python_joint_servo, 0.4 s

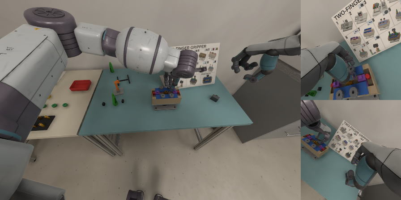R joints 124 77 -84 125 84 -66 25, 614 -298 300, 0 0 -100, 90 43 0, 13, tips 24 34 133, 26 82 135, 9 54 93. L joints 121 24 -104 113 55 -94 116, 685 -20 131, 2 1 -100, -90 -43 -2, 24, tips 22 -35 153, 34 -80 155, 9 -80 154. Torso joints 460. Base. Head 11 51. Camera 202 14 562, 62 12 -77, 18 -98 0
right.servo_j([2.160, 1.344, -1.473, 2.183, 1.469, -1.158, 0.443])
right.gripper.move(0.013)
right.move_thumb(0.024, 0.034, 0.133)
right.move_index(0.026, 0.082, 0.135)
right.move_middle(0.009, 0.054, 0.093)
left.servo_j([2.104, 0.425, -1.810, 1.969, 0.968, -1.642, 2.028])
left.gripper.move(0.024)
left.move_thumb(0.022, -0.035, 0.153)
left.move_index(0.034, -0.080, 0.155)
left.move_middle(0.009, -0.080, 0.154)
torso.move(0.460)
base.move(0.000, 0.000, 0.000)
head.move(0.185, 0.885)

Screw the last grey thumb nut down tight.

right.servo_j([2.168, 1.343, -1.468, 2.185, 1.472, -1.165, 0.446])
right.gripper.move(0.014)
right.move_index(0.025, 0.082, 0.135)
left.servo_j([2.127, 0.484, -1.828, 2.017, 0.915, -1.496, 1.848])
left.gripper.move(0.013)
left.move_thumb(0.022, -0.045, 0.151)
left.move_index(0.033, -0.072, 0.153)
left.move_middle(0.008, -0.074, 0.153)
torso.move(0.457)
